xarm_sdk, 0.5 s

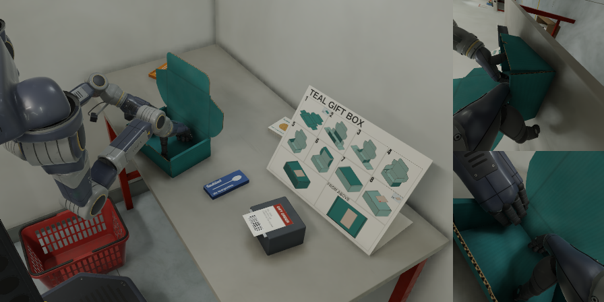R 495 74 816, 2 0 -100, 89 45 2, 90, tips 14 -8 124, 21 98 125, 3 96 125, -13 100 122, -28 100 105. L 510 220 830, 70 8 -71, -7 100 4, 50, tips 15 -15 124, 21 -80 125, 4 -79 125, -13 -80 121, -27 -82 109. Base. Camera -60 -914 1774, 47 59 -66, 78 -62 0
right.set_servo_cartesian([495.2, 73.8, 815.7, 178.7, 0.5, 117.0])
right.set_gripper_position(797)
right.move_thumb(14.0, -7.7, 123.7)
right.move_index(21.2, 98.3, 125.0)
right.move_middle(3.1, 96.3, 124.7)
right.move_ring(-12.7, 99.9, 121.5)
right.move_little(-27.8, 99.7, 104.8)
left.set_servo_cartesian([509.8, 220.4, 829.9, 176.9, 44.5, -178.0])
left.set_gripper_position(442)
left.move_thumb(15.0, -14.5, 124.0)
left.move_index(21.4, -79.6, 125.1)
left.move_middle(3.9, -79.4, 125.2)
left.move_ring(-12.7, -80.0, 121.3)
left.move_little(-27.2, -81.5, 108.8)
base.move(0.0, 0.0, 0.0)

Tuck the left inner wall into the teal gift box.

right.set_servo_cartesian([492.2, 71.5, 801.3, 179.2, 0.5, 117.3])
right.set_gripper_position(782)
right.move_thumb(14.6, -4.2, 125.1)
right.move_middle(3.7, 99.1, 125.5)
right.move_ring(-12.8, 99.3, 121.3)
right.move_little(-27.8, 99.3, 105.2)
left.set_servo_cartesian([500.1, 219.8, 857.5, 178.9, 40.1, -176.9])
left.set_gripper_position(440)
left.move_thumb(15.1, -14.2, 124.0)
left.move_index(21.4, -80.1, 125.1)
left.move_middle(3.8, -79.6, 125.0)
left.move_ring(-12.7, -79.8, 121.3)
left.move_little(-27.0, -81.3, 108.7)
